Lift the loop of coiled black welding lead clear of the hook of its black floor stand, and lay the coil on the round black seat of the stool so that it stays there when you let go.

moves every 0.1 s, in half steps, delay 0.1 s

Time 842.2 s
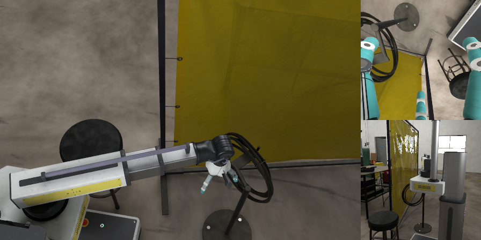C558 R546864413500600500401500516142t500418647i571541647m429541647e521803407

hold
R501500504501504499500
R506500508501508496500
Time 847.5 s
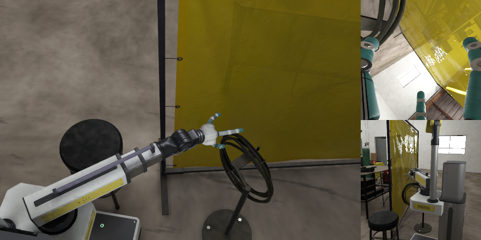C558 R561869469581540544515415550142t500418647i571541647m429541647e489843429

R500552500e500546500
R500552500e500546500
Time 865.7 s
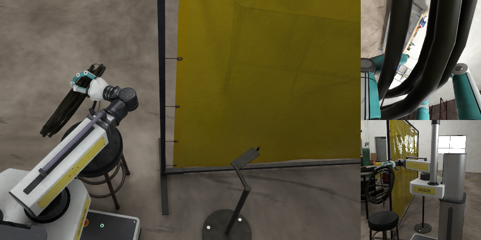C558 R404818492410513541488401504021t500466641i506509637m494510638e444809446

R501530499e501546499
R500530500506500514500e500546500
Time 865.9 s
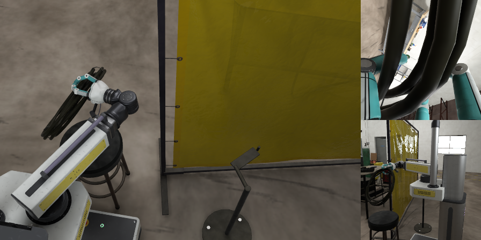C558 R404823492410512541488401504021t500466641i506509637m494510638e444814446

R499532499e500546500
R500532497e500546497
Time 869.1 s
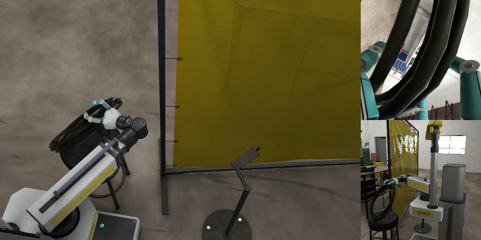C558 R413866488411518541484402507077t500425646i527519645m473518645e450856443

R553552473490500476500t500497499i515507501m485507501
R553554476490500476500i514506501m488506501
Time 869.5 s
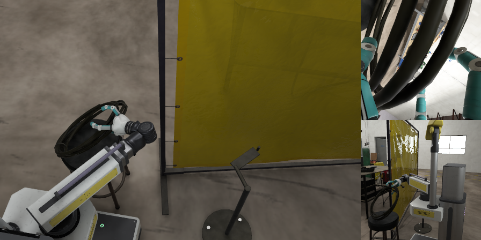C558 R424875482414531541472405513109t500417644i546527647m456526647e458855439

R542550479488500478500t500516503i490494500m510494500
R538548481490500476500t500514502i489494500m510494500
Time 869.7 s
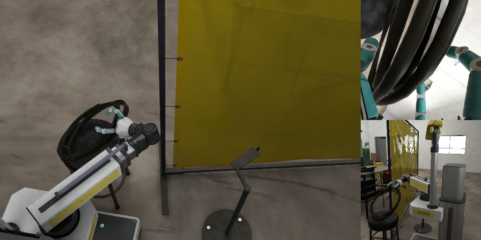C558 R429879480417539540465408517102t500423646i544525646m457525647e461855438

R534546482488500478500i491495500m509495500
R525544485488500478500i491495500m509495500
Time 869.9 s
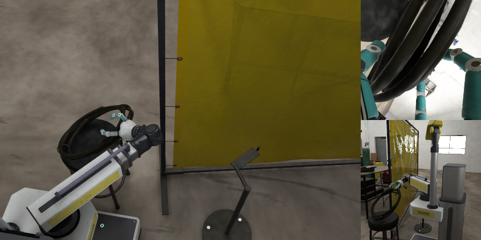C558 R433884478420546539459411519088t500428646i538522647m464521647e463856437

R517540491490500479500i490494500m510494500
R511536494491500480500i490494500m510494500
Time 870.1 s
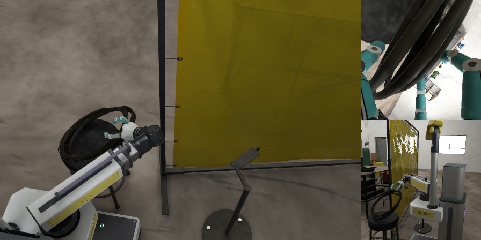C558 R436888477423552537453415523081t500428646i533519647m469518647e464856437

R507532496491500483500i490494500m510494500
R504530496493500485500i490494500m510494500
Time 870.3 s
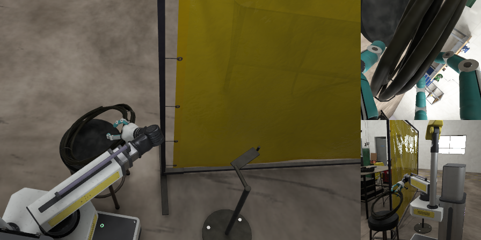C558 R437891476426557536449418525071t500429646i527515647m475515647e464856437

R504526496493500485500i489494500m511494500
R503522497493500487500i490494500m507496500
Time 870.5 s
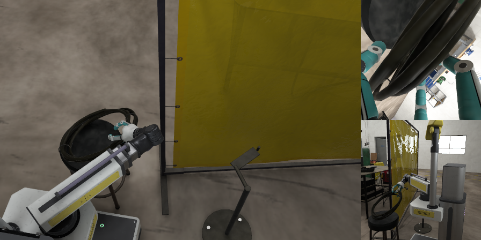C558 R438893476428560535446420526062t500430646i521513647m480511647e463856437

R503518500496500490500t500521500i490493494m510494494
R501514499497500492500t500533499i480487486m519489486
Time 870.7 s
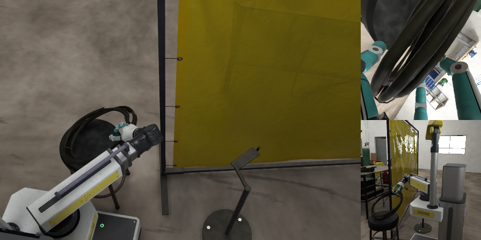C558 R438894476430563534444422528055t500430646i516511648m485509647e463856438

Rt500541495i473483476m527485477
Rt500534496i476480479m524486480
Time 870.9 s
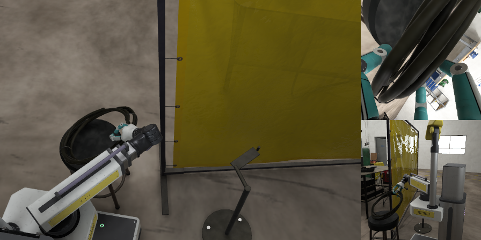C558 R438895476431564533443423528043t500440646i511513644m489507644e462856438

Ri483479483
Ri486482486m520486483
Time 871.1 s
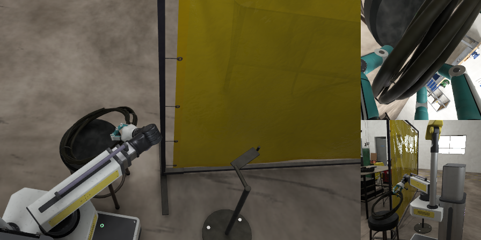C558 R438895476431565533442424528038t500443645i504512641m492508642e462856438

hold
hold
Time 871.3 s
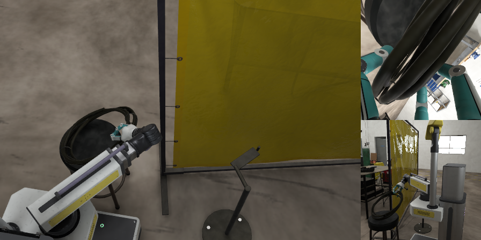C558 R438895476431565533442424529038t500443645i504512641m492508642e462856438

hold
R499500499
R494498500500500500500t500529497i487483487m518486484
R489496500501500501500
R483494500503498503500t500528497i488483488m517487485
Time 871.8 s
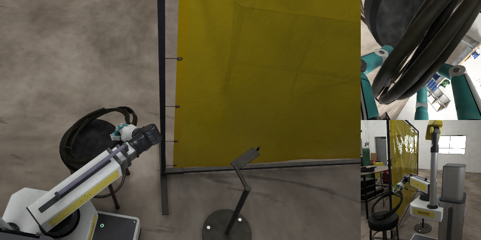C558 R438895476431564533442424529038t500443645i504512641m492507642e461855438

R477490503504498504500
R475488503506498506500
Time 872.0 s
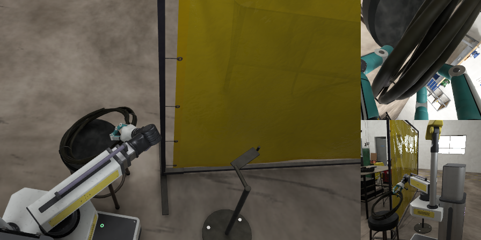C558 R437895476431564534443423529038t500443645i504512641m492507642e461855437

R473490502t500528498i489484489m517487486
R473490502503500506500
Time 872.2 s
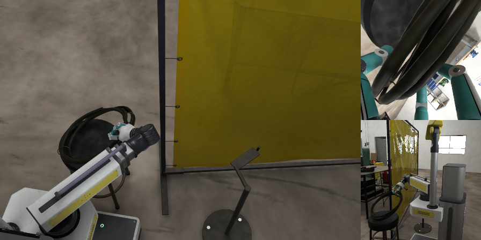C558 R435894476430563534444422528038t500442645i504512641m492507643e459856437

R476490502t500527498
R479492502
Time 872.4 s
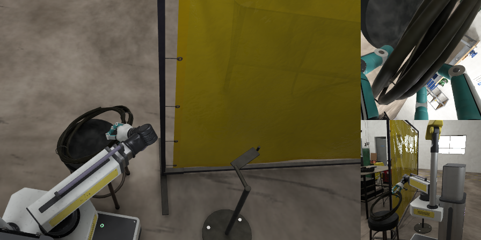C558 R432894476430562534444422528038t500442645i504512641m491507643e457856437

R484494502503498503500
R487492502
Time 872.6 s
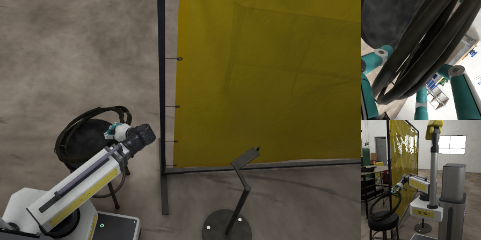C558 R430894477430562535445422528038t500442645i503511640m491507643e455856437

R493492502
hold
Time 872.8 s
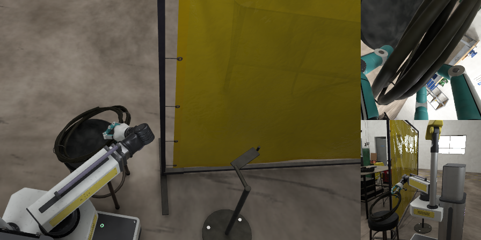C558 R429894477430562534444422528038t500442645i503511640m491507643e454856437

hold
R497496500
R497504500e501512499
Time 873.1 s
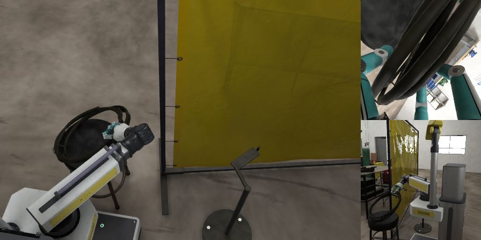C558 R429894477430562534444422528038t500442645i503511640m491507643e454856437

R496514501e501522499
R496526501e500534500
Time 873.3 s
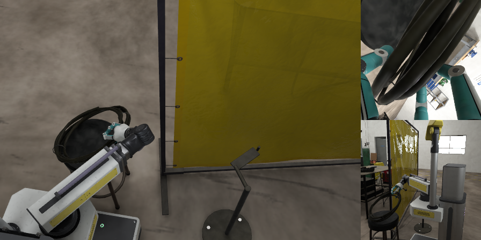C558 R429895477430562534445422528038t500442645i503512640m491507643e455856437

R497538500e500540500
R497552500e496546501
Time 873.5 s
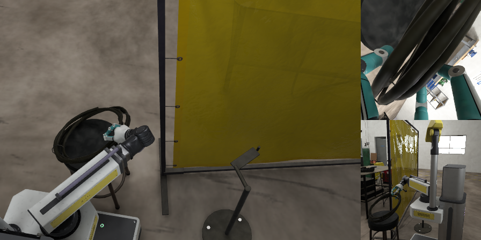C558 R429898477429561535445421527038t500443645i503512640m491507643e455859437

R494560500e492546503
R494558503e492546503
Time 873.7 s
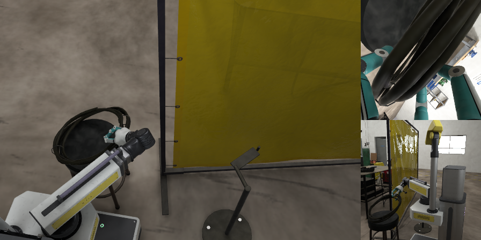C558 R429903477429561535445421527035t500444645i502513639m493506641e455864437

R499556501e496546501
R501558499m514490488e496546501
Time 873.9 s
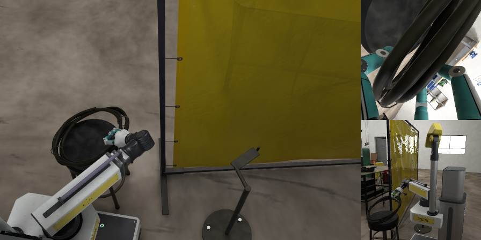C558 R428908477429561535445421527034t500446645i502513640m494505641e454870437

R501560499e496546501
R500560500e494546503
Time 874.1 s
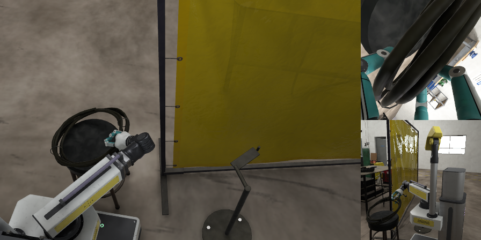C558 R428913477428560535446420526033t500447645i502514639m495505640e455875437

R500564500e493546504
R499566499e493546504
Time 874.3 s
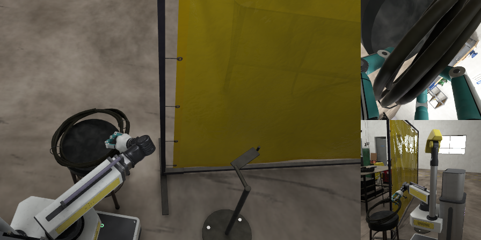C558 R429917477428559536447419526032t500449645i502514639m496506639e455879437

R499568499i492482491m511490491e490546504
R497570500e490546507
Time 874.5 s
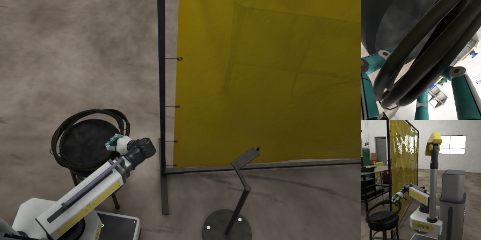C558 R429922477427558536447419525031t500450645i502515639m497506638e455884437

R497570500e490546507
R499572501e489546509
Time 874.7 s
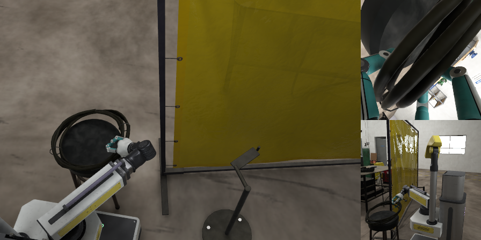C558 R429926477427558537448418524031t500451644i502516640m497507638e455889436

R499574501e487546510
R497574503e486546509
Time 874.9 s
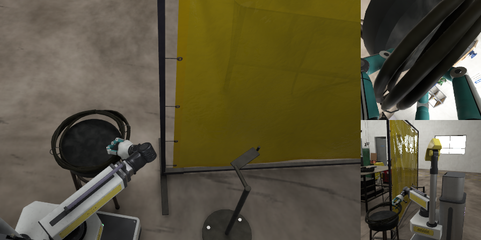C558 R429931477426557537448418524031t500453644i502517640m499507637e456894436

R494566503e486546509
R494556503m508489494e486534509
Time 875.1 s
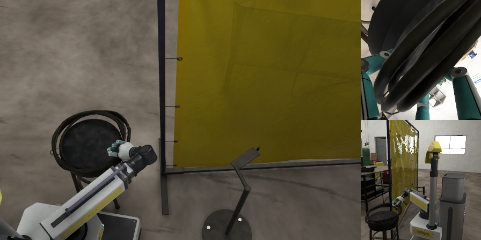C558 R429935476426556537449417523032t500453644i503518640m499508637e456899436

R494542503e485518510
hold
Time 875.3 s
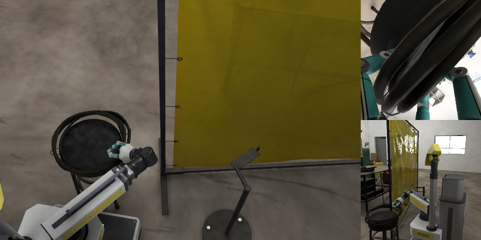C558 R429938476425555538450416522032t500454644i503518640m500508637e457904436

hold
hold
Rt500515500i490480490m508490494
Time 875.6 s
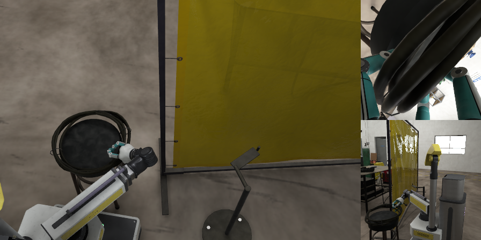C558 R429938476425555537450416522032t500454644i503518640m500508637e457904436

R494530503t500509502i495483495m501493500
Rt500490506i520498509m473509514
R494530503t500471504i553517511m442530513
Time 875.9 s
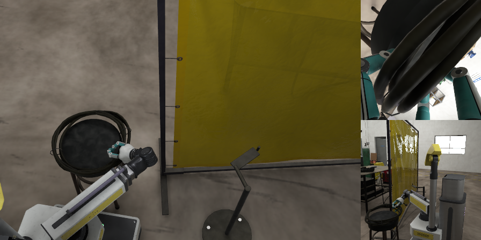C558 R429938476425555537450417523035t500451645i503519640m499509638e457904436

Rt500470501i562521506m438530509
R496522501491500489500i561524494m439529492
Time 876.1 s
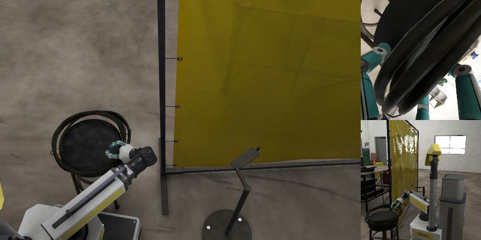C558 R429939477427557536448418525085t500429648i530527652m468526652e456904436

R500518500t500491498i543516486m467513491
R501512499t500495499i515504495m487504496
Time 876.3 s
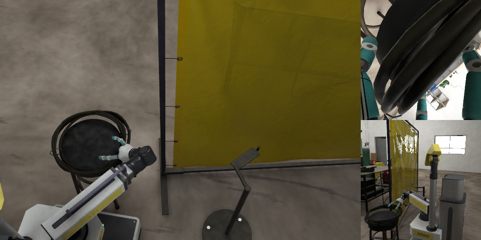C558 R429941477428560535447420526142t500415645i567542648m433542648e456904437

R503510497t500498500i499498501m500497501
R506508497t500502501i492496504m504497502
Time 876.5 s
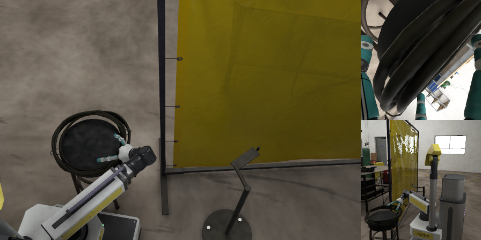C558 R429941476428560535446420527142t500409643i579545643m425543645e455904437

R506508497t500507503
R507506496t500508503
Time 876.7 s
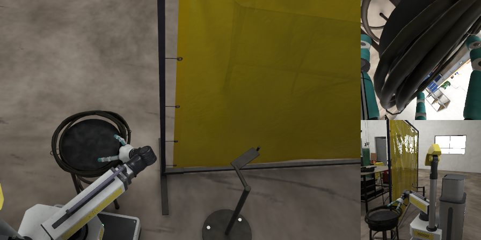C558 R430941476428561535446420527142t500409643i574542645m427542646e456904437

R507504496t500507502
R510500496500500500500t500504501
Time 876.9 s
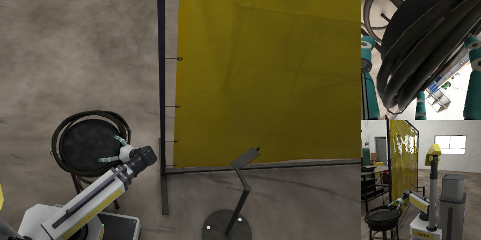C558 R431942476429561535445421527142t500414645i572541646m429541646e456904437

R508500497501500501500
R508498497
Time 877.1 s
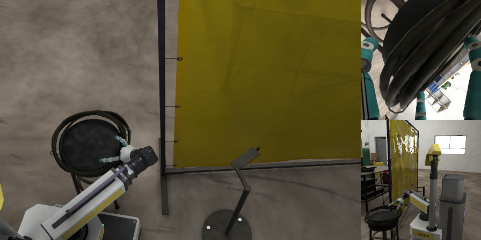C558 R432942475429561535445421527142t500418646i572541646m429541646e457904436

R506498497
R506498497500500500500
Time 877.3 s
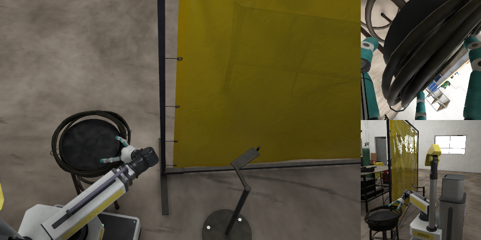C558 R432942475428560535446420526142t500418646i572541646m429541646e458904436

hold
R504498499501500501500
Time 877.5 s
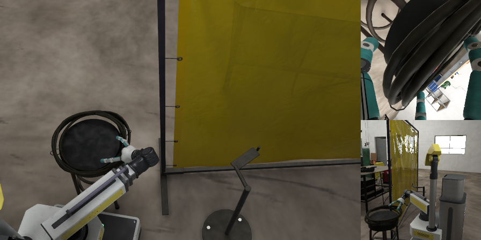C558 R433941475429561535445420527142t500418646i571542646m429541646e458904436

R506496497501500504500
R508492494501502504500
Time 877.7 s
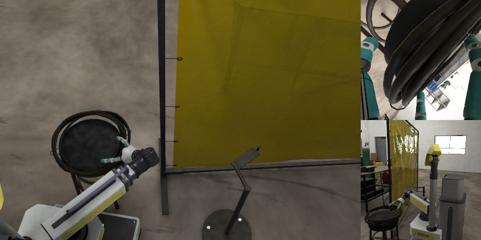C558 R433941474428560535446420526142t500418646i571542646m429541646e459904435

R511490491503504506500
R517484488504506507500
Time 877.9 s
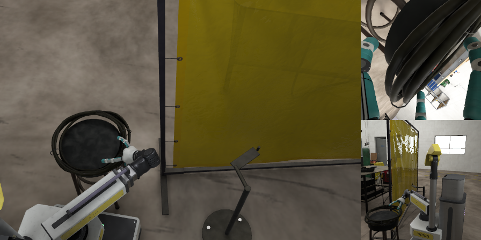C558 R434940474428559536448419526142t500418646i571541646m429541646e460904435

R522482485504508510500
R525478480506510511500
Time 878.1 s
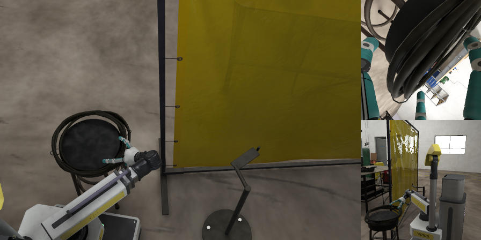C558 R436938473427556539451417526142t500418646i571541646m429541646e461904433

R528478474507512510500
R528480471506512508500
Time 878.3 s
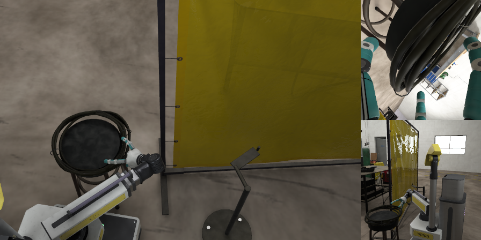C558 R439936470426552543455414526142t500418646i571541646m429541646e464904429

R525482474506512508500
R518488481503510506500
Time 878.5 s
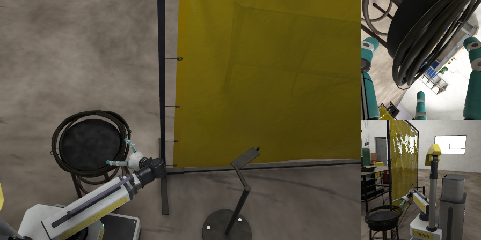C558 R442934468427549548459413526142t500418646i571541646m429541646e466904425

R511492488501506504500
R506496494
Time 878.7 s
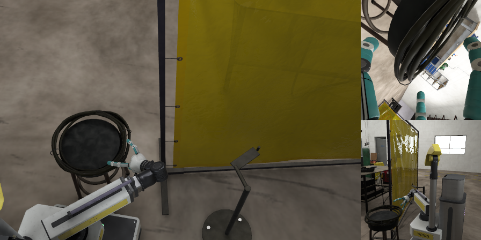C558 R444933466427547551462412527142t500418646i571541646m429541646e467904421

hold
hold
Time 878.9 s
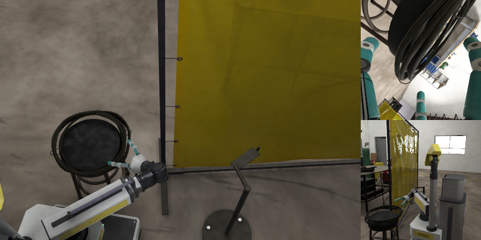C558 R444932465427546551463411527142t500418646i571541646m429541646e467904420

hold
R500496500
R500486500e499486499
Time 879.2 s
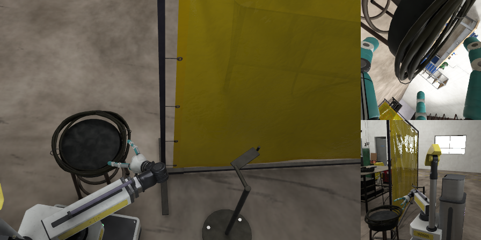C558 R444932465427546551463411527142t500418646i571541646m429541646e467904420

R500472500e499472499
R500458500e499462499
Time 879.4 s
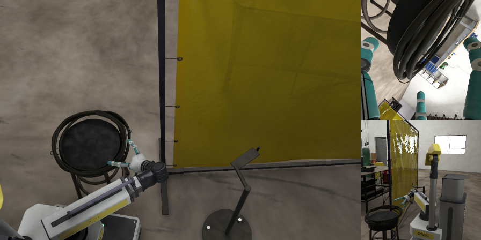C558 R444931465427546551462411527142t500418646i571541646m429541646e467903420

R500444500e501454499
R500442500e501454499
